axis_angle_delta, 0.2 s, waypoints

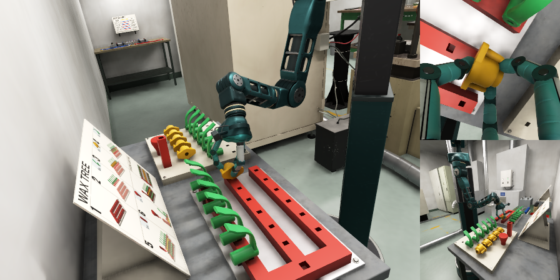R 244 395 920, 16 20 -97, 72 -69 -3, 34, tips 0 -30 152, 20 12 151, -20 11 151. Base. Camera -58 1035 1369, 43 -78 -44, -90 -43 -13

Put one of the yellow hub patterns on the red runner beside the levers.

position: 0.0 0.0 -0.5; rotation: 0.93 -0.10 -0.35 0.1; gripper: 1.9; thumb: 0.0 2.6 -1.2; index: -1.3 -2.0 -1.0; middle: 0.9 -1.8 -0.8
base: 0.0 0.0 0.0
